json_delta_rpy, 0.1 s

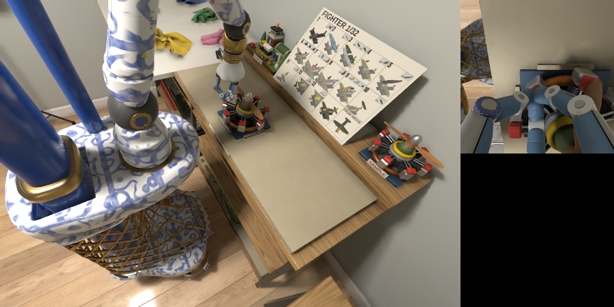R 377 101 939, -1 1 -100, 87 -50 -1, 0, tips 0 -11 148, 8 -2 145, -4 1 145. Base. Camera 36 -443 1451, 36 49 -80, 88 -47 10

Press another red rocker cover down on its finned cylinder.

{"arm": {"position": {"x": -2.2, "y": 3.4, "z": 4.9}}}
